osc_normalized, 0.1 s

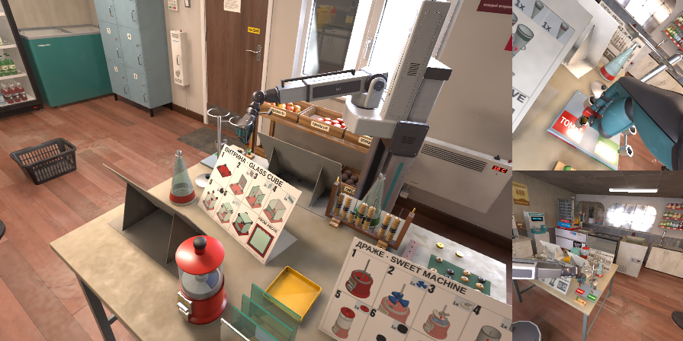R 650 300 139, -2 7 -100, 46 89 6, 7, tips 16 36 121, 22 58 122, 5 58 123, -12 53 120, -28 55 107. Base. Camera 451 1617 845, 8 -83 -55, -99 -15 7

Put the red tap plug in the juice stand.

[-0.001, 0.000, -0.017, 0.000, 0.000, 0.000, 1.00, 0.000, 0.000, 0.000, 0.000, 0.000, 0.000, 0.000, 0.000, 0.000, 0.000, 0.000, 0.000, 0.000, 0.000, 0.000, 0.000, 0.000, 0.000]
